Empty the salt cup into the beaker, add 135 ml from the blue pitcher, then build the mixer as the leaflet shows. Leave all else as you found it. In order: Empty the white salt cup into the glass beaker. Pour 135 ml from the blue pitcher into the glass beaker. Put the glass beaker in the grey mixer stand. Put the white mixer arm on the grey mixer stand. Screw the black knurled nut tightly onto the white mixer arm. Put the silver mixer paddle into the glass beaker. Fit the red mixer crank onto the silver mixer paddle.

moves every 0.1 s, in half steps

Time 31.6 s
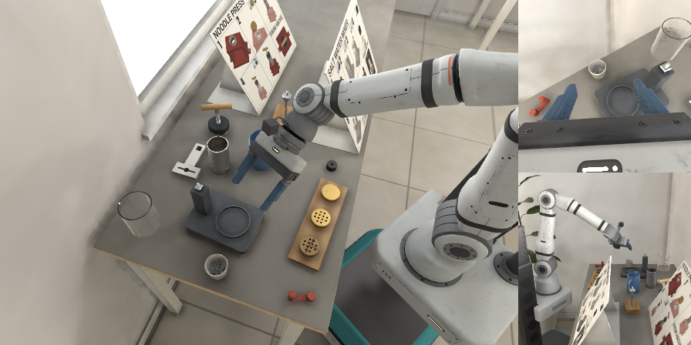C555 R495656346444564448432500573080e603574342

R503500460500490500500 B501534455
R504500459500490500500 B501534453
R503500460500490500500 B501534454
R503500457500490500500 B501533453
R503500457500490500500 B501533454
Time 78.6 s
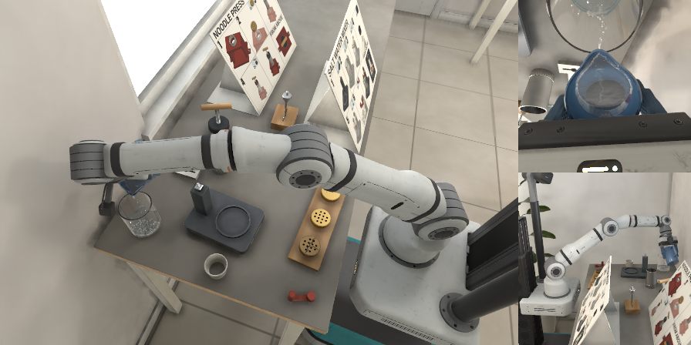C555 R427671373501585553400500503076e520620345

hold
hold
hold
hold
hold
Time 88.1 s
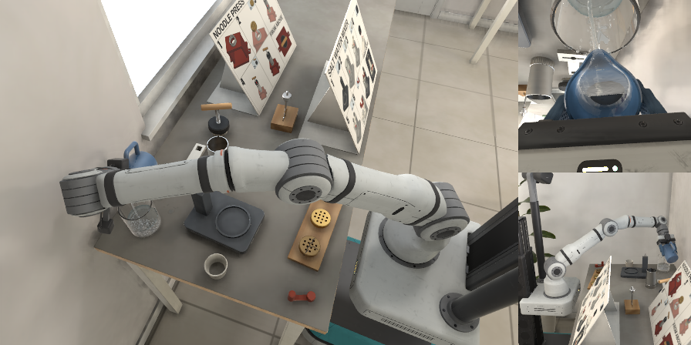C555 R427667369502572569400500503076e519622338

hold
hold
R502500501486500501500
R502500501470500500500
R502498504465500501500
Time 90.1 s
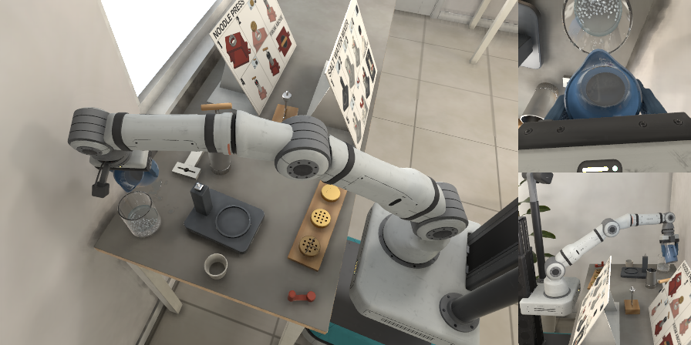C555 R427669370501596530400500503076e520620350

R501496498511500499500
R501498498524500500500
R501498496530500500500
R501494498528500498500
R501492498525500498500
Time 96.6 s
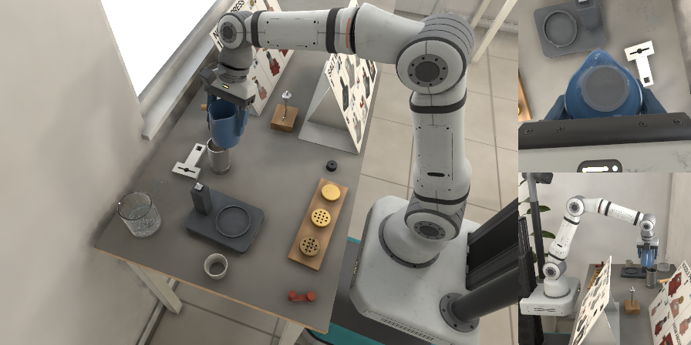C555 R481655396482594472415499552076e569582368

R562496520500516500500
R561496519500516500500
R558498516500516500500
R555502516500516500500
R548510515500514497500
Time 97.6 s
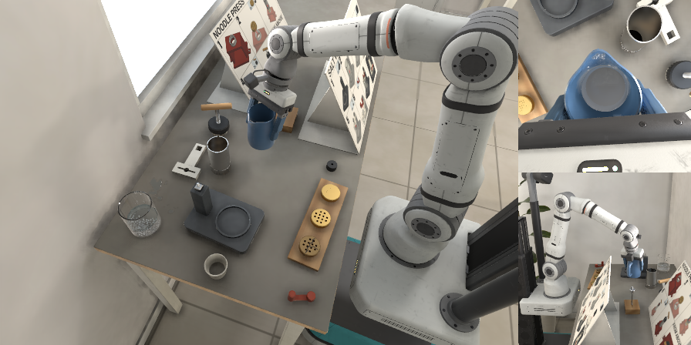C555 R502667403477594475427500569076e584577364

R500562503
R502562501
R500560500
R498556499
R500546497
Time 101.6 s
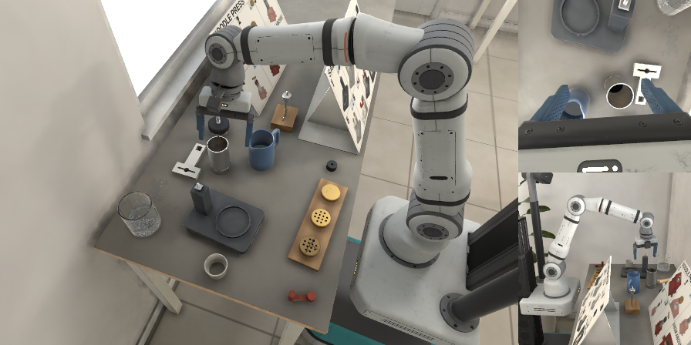C555 R478658386492598480401494509102e568581363

R453500466507464501500
R454496465506466502500
R454496467506466502500
R454498467509466502500
R453498466509464502500
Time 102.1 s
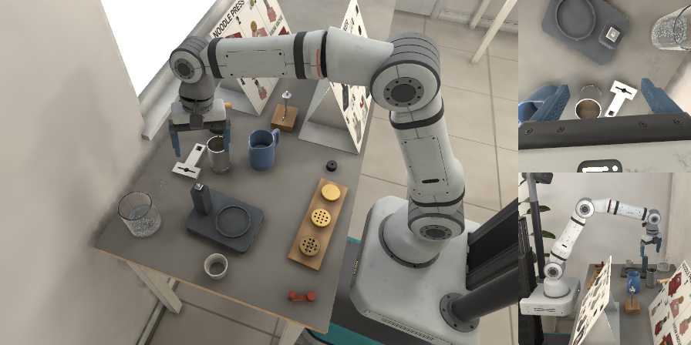C555 R465658377497599486403493477102e557586361

R451498465507464501500
R451498468507466501500
R451498468507466501500
R453498466507464501500
R451500465507464501500
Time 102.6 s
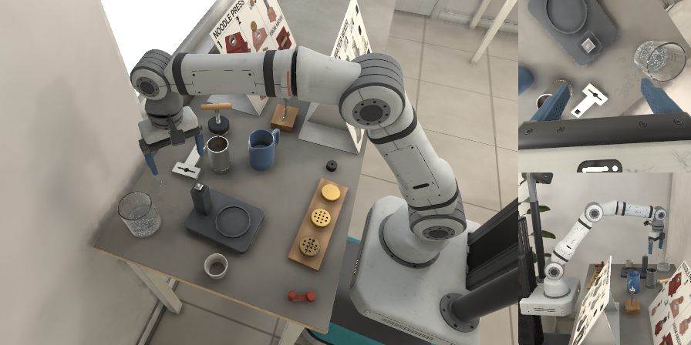C555 R452657368500600492416496446102e545593358

R451500465506466502500
R451500468507466504500
R453502469509466502500
R453504469507466501500
R451512468504468501500
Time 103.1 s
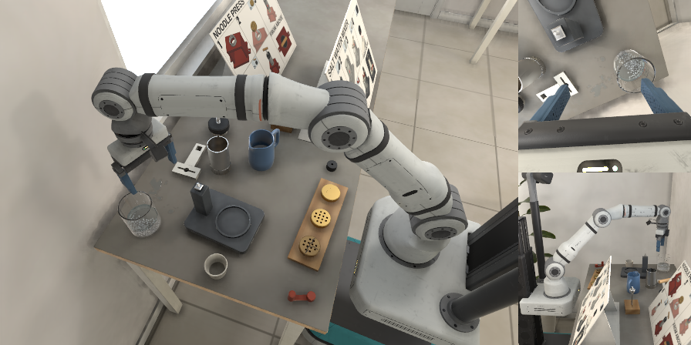C555 R439658359500600498437499422102e533603354

R451522468504468501500
R453536466504470501500
R453546466502474501500
R462542474500480500500
R472530481500486500500
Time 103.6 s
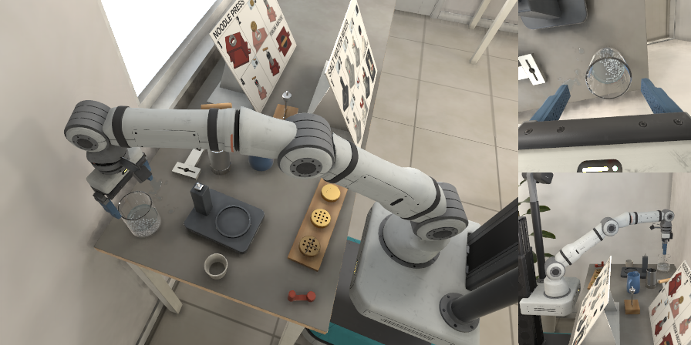C555 R428668351500600500457501410102e521618350

R487512491
hold
hold
R500500500
R500502500
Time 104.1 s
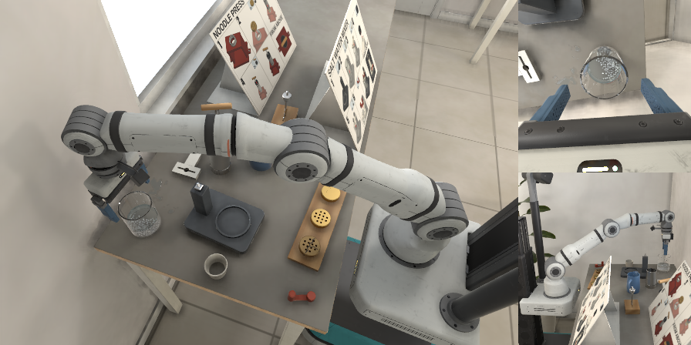C555 R427669350500600500458500409102e519621349

R500510500
R500522500
R500538500
R502548501
R502552501
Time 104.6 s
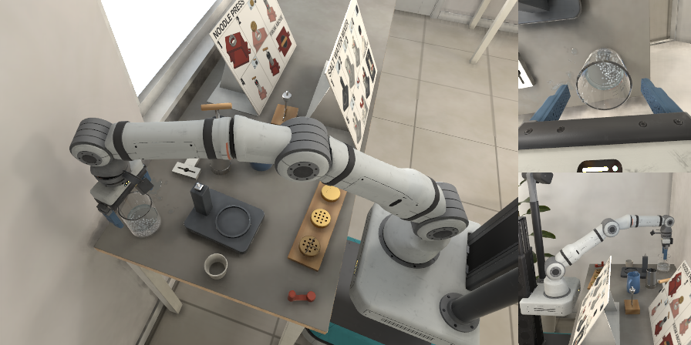C555 R427678351500600500458500409102e520620349

R502550501
R502542501
R500530500
R500516500
hold
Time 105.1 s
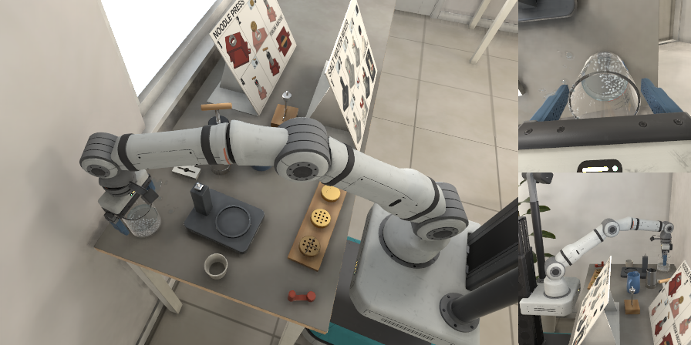C555 R427686351500600500458500409102e520620349

hold
hold
R500500500500500500460
R500500500500500500460
R500500500500500500460
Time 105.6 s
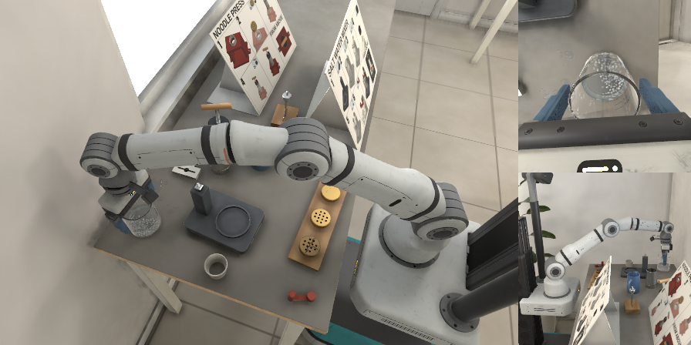C555 R427686351500600500458500409093e520620349

R500498500500500500460
R500498500500500500460
R500500500500500500460
R500500500500500500490
R500500500500500500490
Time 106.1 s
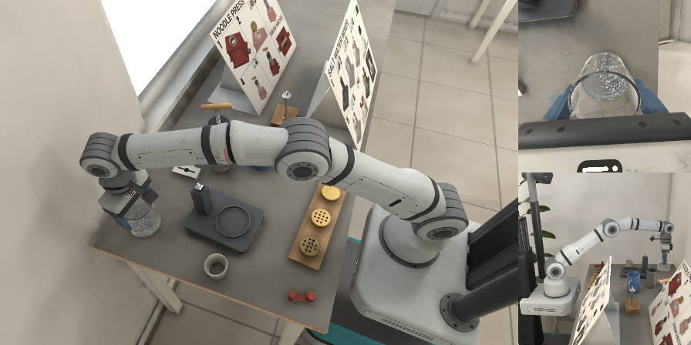C555 R427686351500600500458500409080e519620349

R500500500500500500490
hold
hold
hold
hold
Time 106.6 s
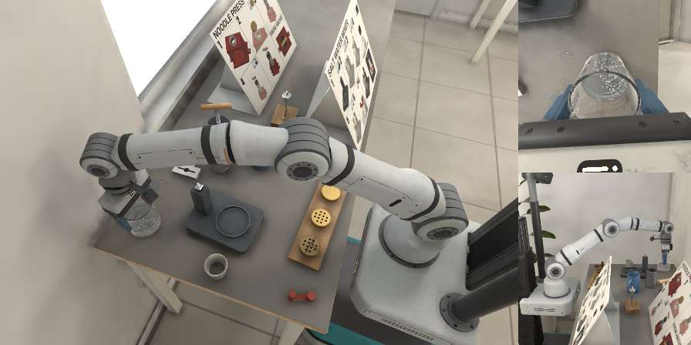C555 R427686351500600500458500409080e520620349

hold
hold
hold
hold
hold
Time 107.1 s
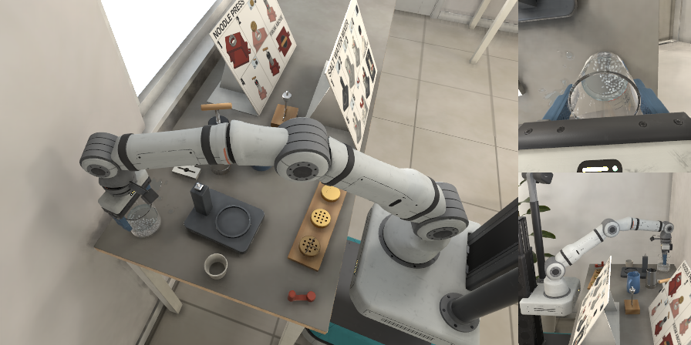C555 R427686351500600500458500409080e520620349

hold
hold
hold
R500496500
R500492500
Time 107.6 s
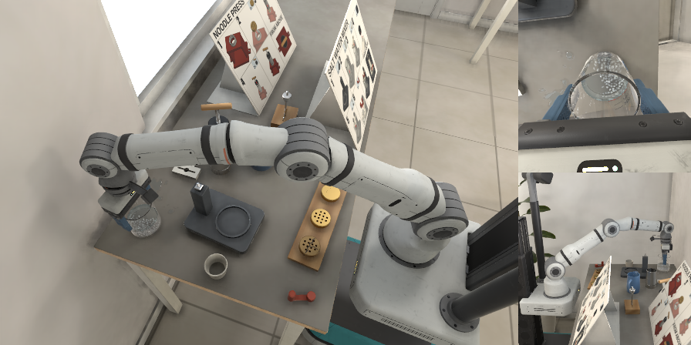C555 R427686351500600500458500409080e519620349

R500482500
R501470498
R501458498
R503448500
R507448498
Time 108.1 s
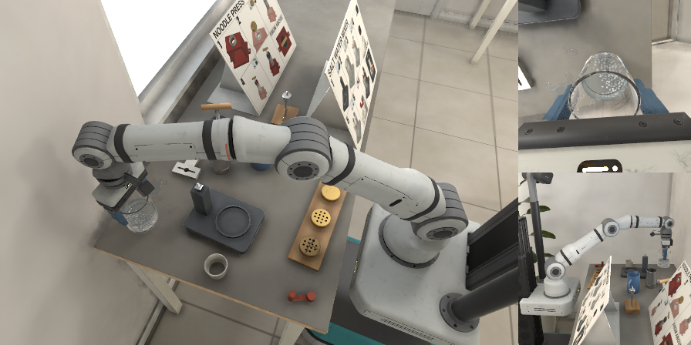C555 R427677351500600500458500409080e520620349

R510454495
R518466489
R526476486
R536482481
R541490475
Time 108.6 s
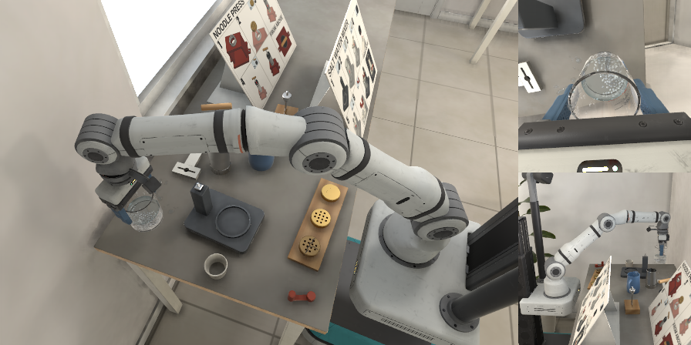C555 R433671347500600500458500409080e525612348

R545494473
R545494473
R544494475
R544494475
R545496476
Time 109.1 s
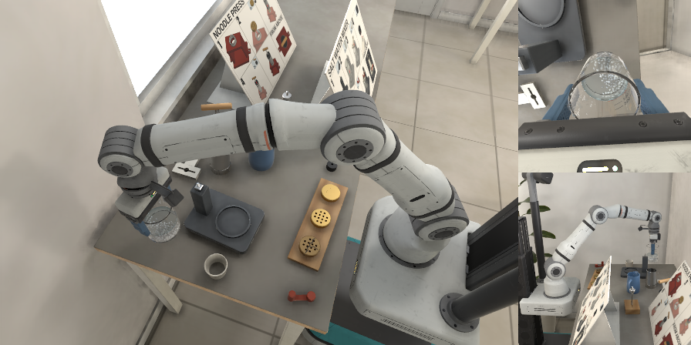C555 R445670340500600500458500409080e536600345

R545496476
R545494476
R548494479
R549494484
R547494486
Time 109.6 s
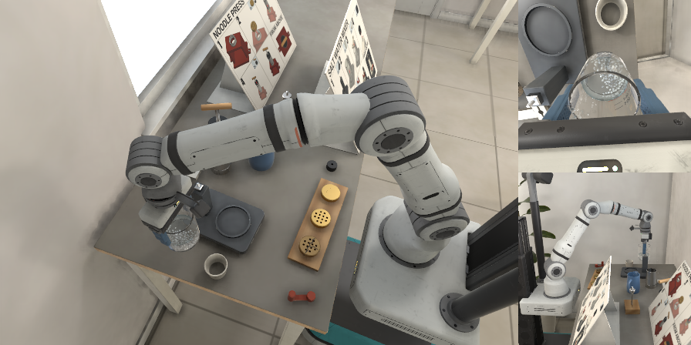C555 R457670335500600500458500409080e547592343

R549494487
R550496491
R551496494
R551496494
R549496495
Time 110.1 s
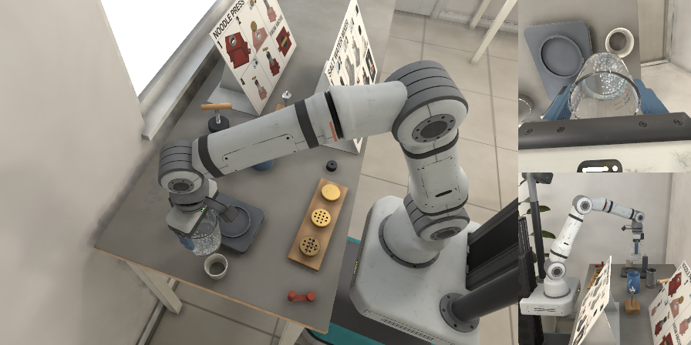C555 R470670332500600500458500409080e558585343

R544496501
R539496510
R535496520
R530496532
R524498540
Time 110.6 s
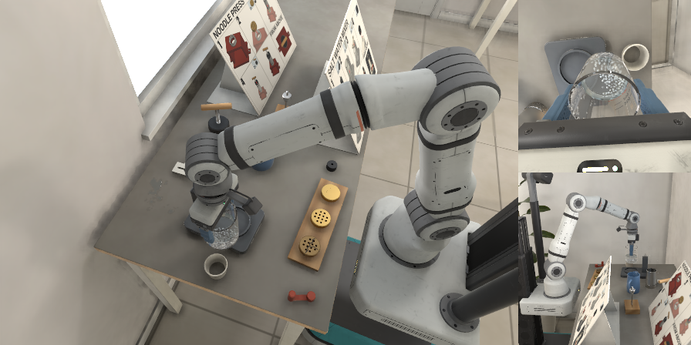C555 R479669337500600500458500409080e567581344

R520500544
R516500546
R514504542
R512512535
R512520526
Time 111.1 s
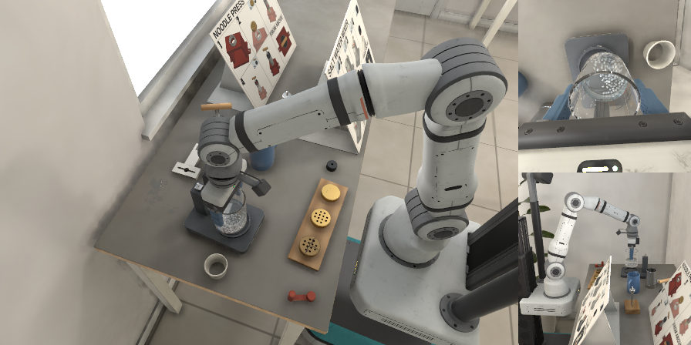C555 R483672348500600500458500409080e570579348

R508526521
R506526511
R502522504
hold
R500502500
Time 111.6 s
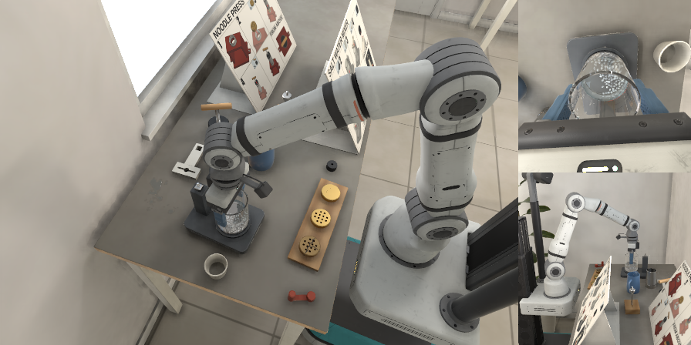C555 R484678350500600500458500409080e569580348

hold
hold
R500500500
R500504500
R500506500
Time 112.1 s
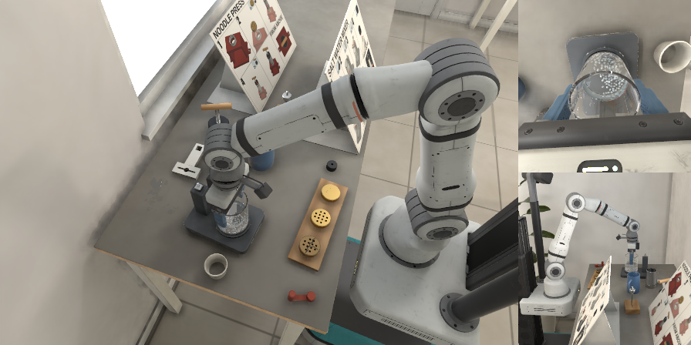C555 R484679350500600500458500409080e568580348

R500506500
R501504498
R500504500
R502502501
R502502501
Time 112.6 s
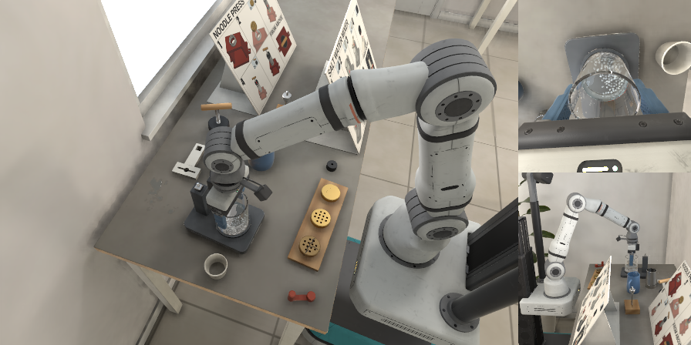C555 R484681350500600500458500409080e567580349

hold
R500500500
hold
hold
R500502500
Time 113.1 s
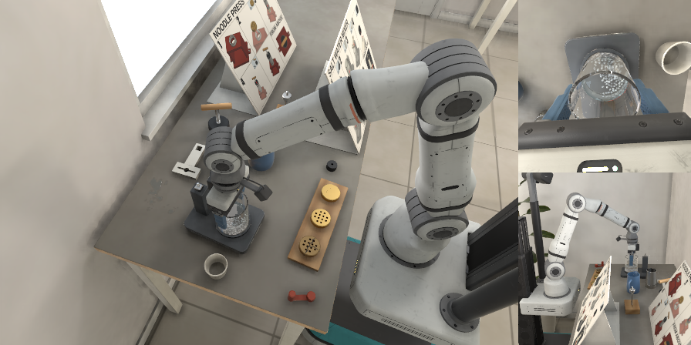C555 R484681350500600500458500409080e567580349

R500504500
R500506500
R501508498
hold
hold
